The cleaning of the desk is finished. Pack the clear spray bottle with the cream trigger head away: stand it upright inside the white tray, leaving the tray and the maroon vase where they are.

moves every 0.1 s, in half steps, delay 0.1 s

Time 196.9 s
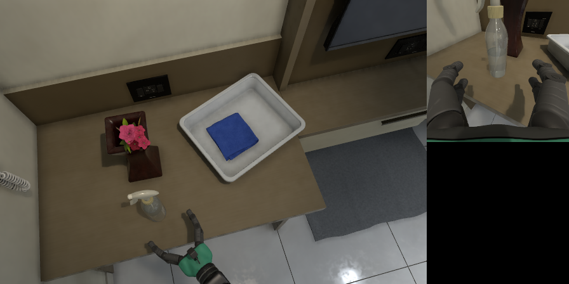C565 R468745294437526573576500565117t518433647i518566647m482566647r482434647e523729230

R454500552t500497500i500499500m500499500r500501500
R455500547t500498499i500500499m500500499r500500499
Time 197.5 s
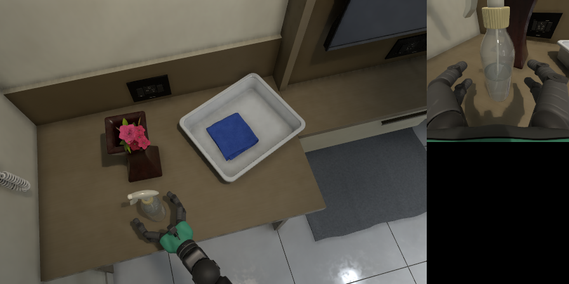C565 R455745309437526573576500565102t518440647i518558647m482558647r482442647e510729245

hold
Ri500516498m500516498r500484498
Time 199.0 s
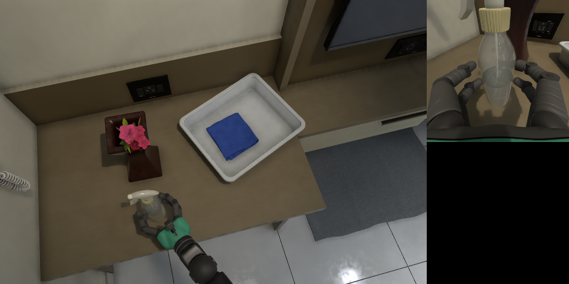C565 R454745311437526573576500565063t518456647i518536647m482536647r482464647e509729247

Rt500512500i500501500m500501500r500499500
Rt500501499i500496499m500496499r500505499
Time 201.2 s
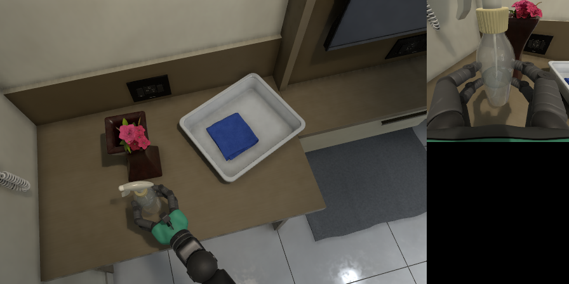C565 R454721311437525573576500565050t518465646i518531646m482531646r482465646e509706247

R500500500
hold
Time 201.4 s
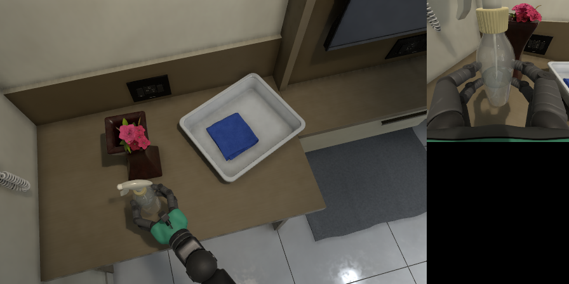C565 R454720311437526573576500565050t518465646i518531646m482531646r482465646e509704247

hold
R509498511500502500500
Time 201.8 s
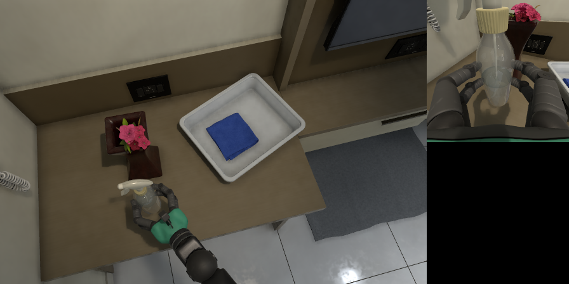C565 R454720312438526574576500565050t518465646i518531646m482531646r482465646e509704248

R546500549500508500500
R559500560500510500500
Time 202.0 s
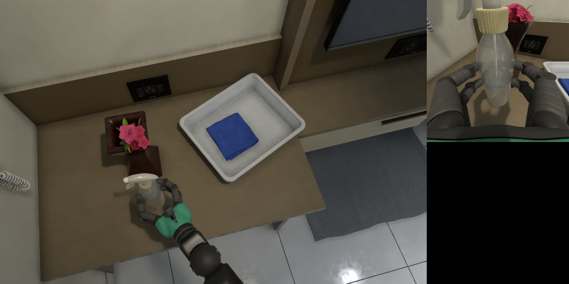C565 R458720316439526575578500563050t518465646i518531646m482531646r482465646e511704251

R567500571500512500500
R568500575500514500500
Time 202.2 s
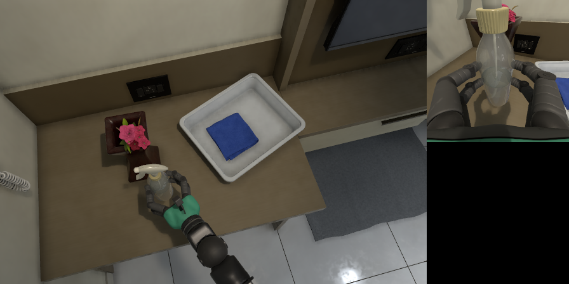C565 R464720323442526577580500560050t518465646i518531646m482531646r482465646e515704256

R566500575500514500500
R566500577500512500500
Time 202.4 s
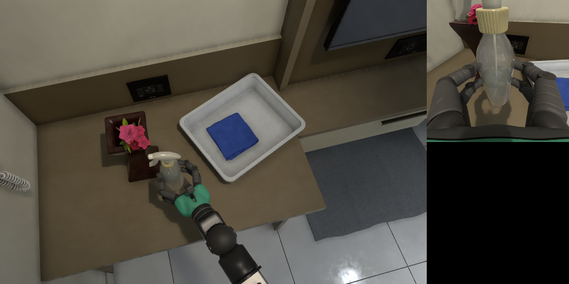C565 R472721332446526580583500556050t518465646i518531646m482531646r482465646e519704262

R564500578500512500500
R564500574500512500500
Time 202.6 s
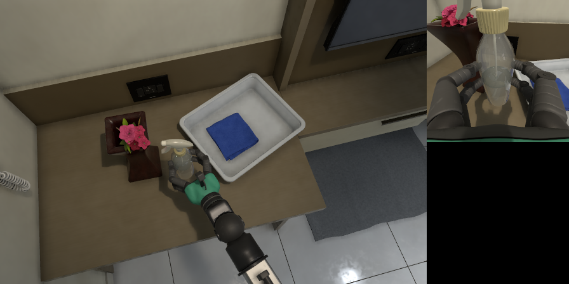C565 R479721340450527582585500552050t518465646i518531646m482531646r482465646e523704268

R567500571500512500500
R571500573500514500500
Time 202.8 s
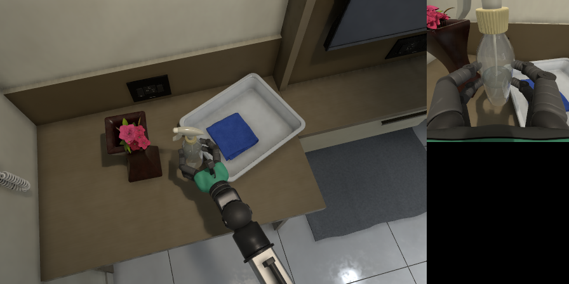C565 R486721349453527584587500548050t518465646i518531646m482531646r482465646e527704275

R572500575500512498500
R570500575500512498500
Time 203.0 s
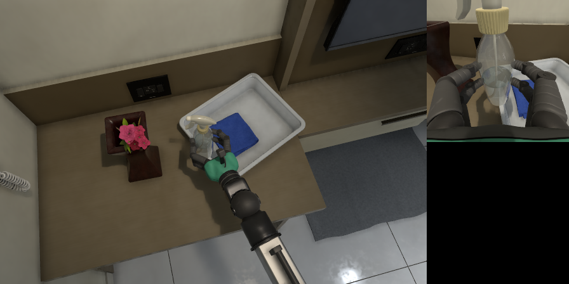C565 R495721357458527587590500544050t518465646i518531646m482531646r482465646e532704282

R572500575500512500500
R572500575498512500500
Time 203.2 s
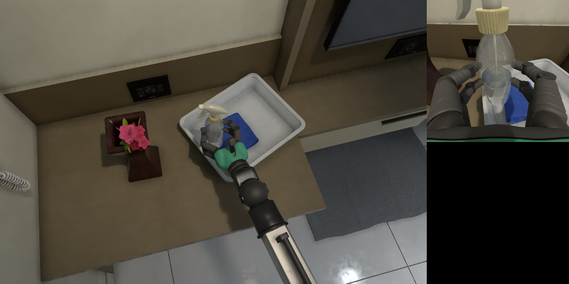C565 R502721366461527588592500540050t518465646i518531646m482531646r482465646e536704289

R572502575498512500500
R571502573500510500500
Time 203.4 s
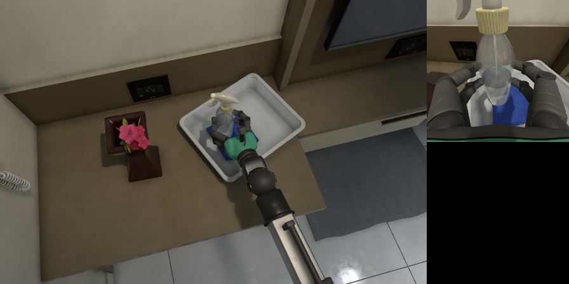C565 R511721374465527590593500536050t518465646i518531646m482531646r482465646e541704296

R573500571500510500500
R571500571500510500500
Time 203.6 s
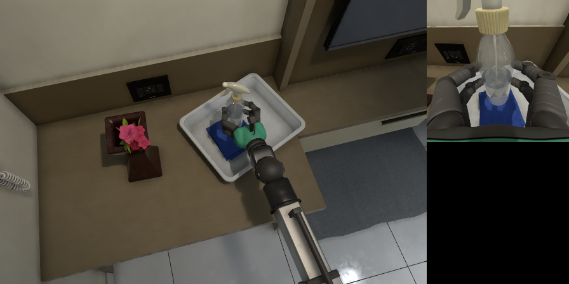C565 R519722383469528591595500532050t518465646i518531646m482531646r482465646e546704303

R567502569500510498500
R560502560500510498500
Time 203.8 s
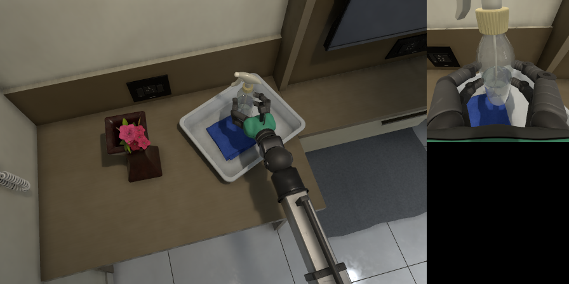C565 R527722391472528592596500529050t518465646i518531646m482531646r482465646e551704310

R552500548500508500500
R539500535
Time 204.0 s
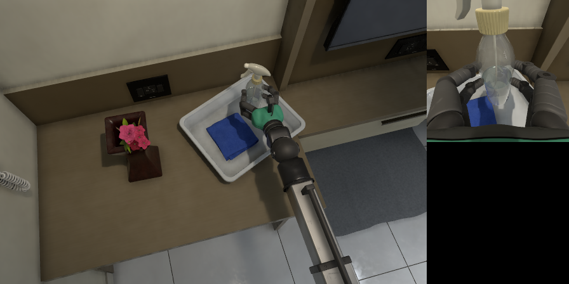C565 R534722398476529593597499525050t518465646i518531646m482531646r482465646e555704317

R522500522500504500500
R511500511
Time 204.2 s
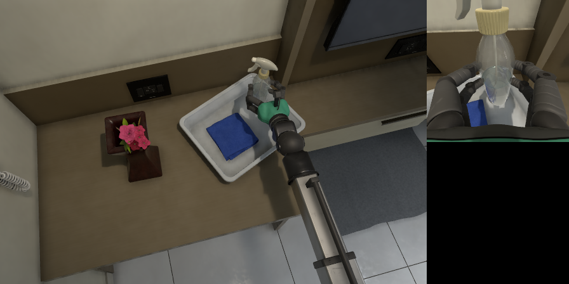C565 R538722403477529593597500524050t518465646i518531646m482531646r482465646e558704321

hold
hold
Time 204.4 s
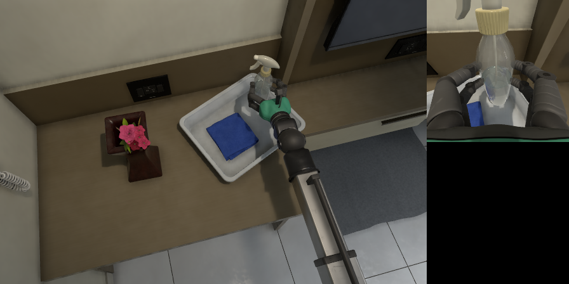C565 R540722404479529593597500523050t518465646i518531646m482531646r482465646e559704322

hold
hold
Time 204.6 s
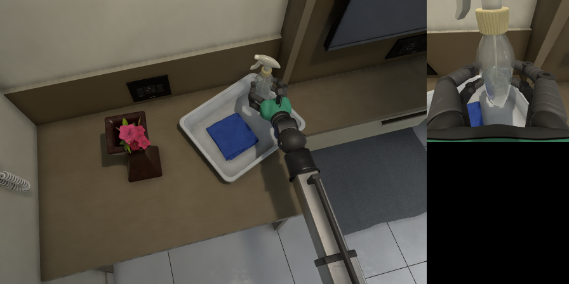C565 R540722404479529593597500522050t518465646i518531646m482531646r482465646e559704322

hold
R500508500e502510500
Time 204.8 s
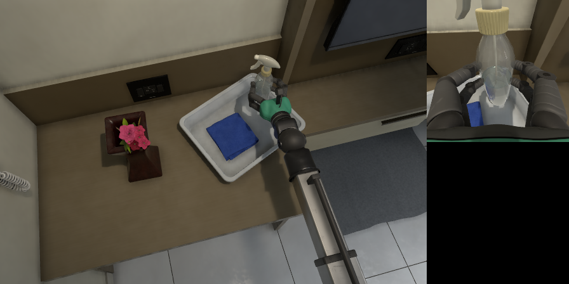C565 R540722404479529593597500522050t518465646i518531646m482531646r482465646e559704322

R500522500e502524500
R500538500e500536500
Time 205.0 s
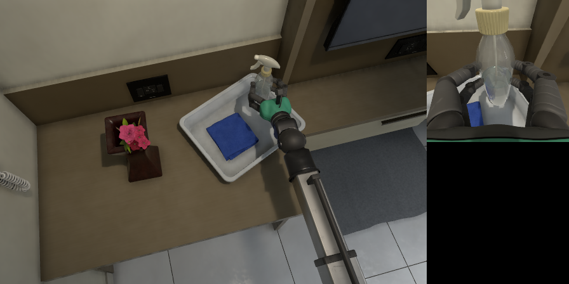C565 R540723404479529593597500522050t518465646i518531646m482531646r482465646e559705322

R500550498e500542502
R500556498e500544502
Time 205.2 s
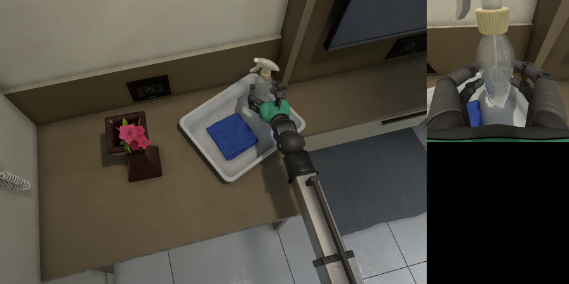C565 R540727404479529593597500522050t518465646i518531646m482531646r482465646e559709322

R500552500e500542502
R500548500e500542502
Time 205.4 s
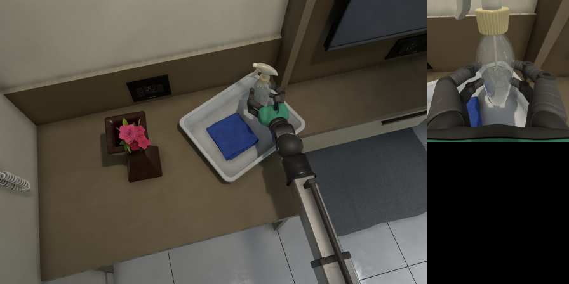C565 R540733404479530593597500522050t518465646i518531646m482531646r482465646e559714322

R500546500e502542500
R500542500e502542500
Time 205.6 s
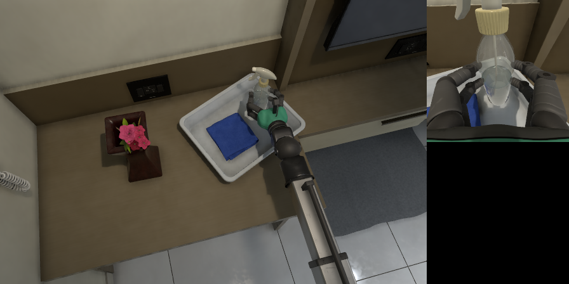C565 R540738404479531593597500522050t518465646i518531646m482531646r482465646e559719323

R500532500e502540498
R500516498
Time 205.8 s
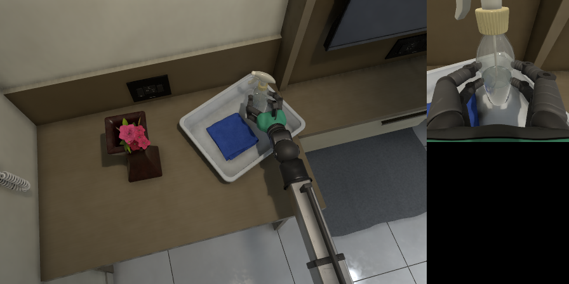C565 R540743404479530593597500523050t518465646i518531646m482531646r482465646e559724322

hold
Rm500471491r500533489
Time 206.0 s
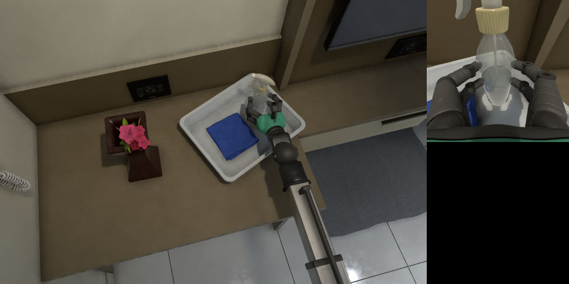C565 R540744404479529593597500522050t519465646i518531646m482531646r482465646e559727322

hold
hold
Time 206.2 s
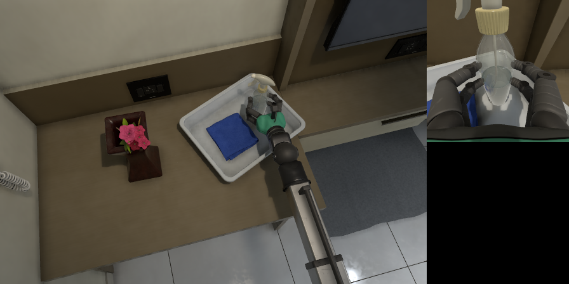C565 R540744404479529593597500522050t519465646i518531646m482531646r482465646e559727322

R500502500t500511498i500483496m500483496r500519496
Rt500501500i500498500m500498500r500502500
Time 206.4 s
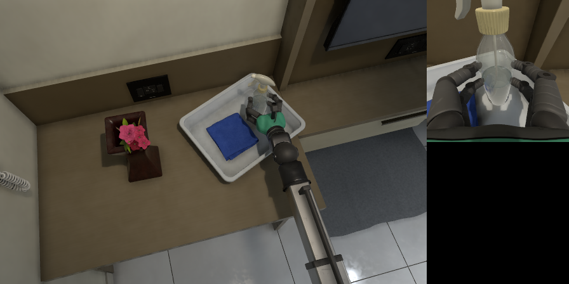C565 R540744404479529593597500522050t519465646i518531646m482531646r482465646e559727322

Rt500499500i500501500m500501500r500499500
Rt500497500i500502500m500502500r500498500
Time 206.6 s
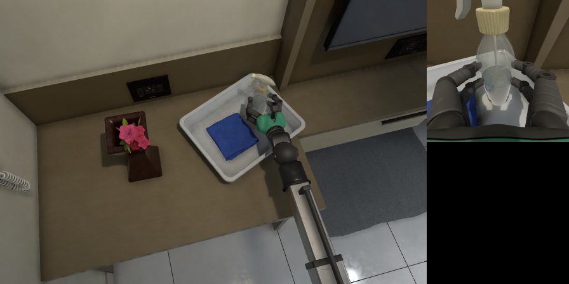C565 R540744404479529593597500522051t519464646i518532646m482532646r482464646e559727322

Rt500497500i500503500m500503500r500497500
Rt500493500i500509500m500509500r500493500
